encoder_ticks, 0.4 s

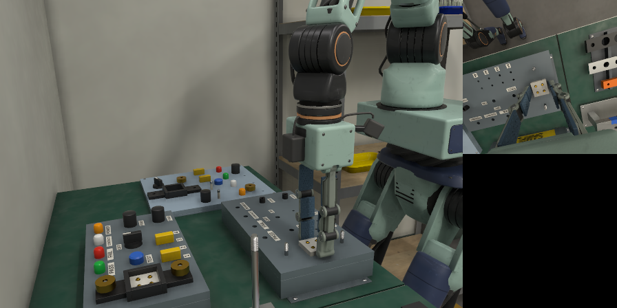R joints -34 35 -4 113 5 32 28, 418 231 56, 0 0 -100, 1 100 0, 44. Torso joints 380. Base. Camera 713 704 348, -31 -91 -28, -94 33 -3
1661,2451,2002,3329,2100,2414,2362,44,380,0,0,2048

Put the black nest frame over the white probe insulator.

1667,2407,1998,3327,2094,2459,2357,44,380,0,0,2048
